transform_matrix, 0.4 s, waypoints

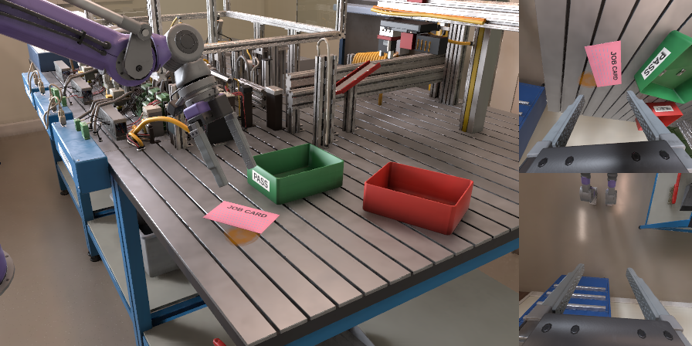R 445 87 311, 0 0 -100, 0 100 0, 80. L 25 647 100, 42 22 -88, -46 89 0, 80. Camera 727 290 451, -79 46 -41, 51 86 -1
right matrix: -1.000 0.000 0.001 0.445 0.000 1.000 0.001 0.087 -0.001 0.001 -1.000 0.311; gripper: 0.080
left matrix: -0.783 -0.458 0.422 0.025 -0.403 0.889 0.218 0.647 -0.475 0.001 -0.880 0.100; gripper: 0.080

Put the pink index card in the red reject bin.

right matrix: -1.000 0.000 0.001 0.445 0.000 1.000 0.000 0.087 -0.001 0.000 -1.000 0.311
left matrix: -0.726 -0.515 0.456 0.024 -0.435 0.857 0.276 0.654 -0.533 0.002 -0.846 0.027
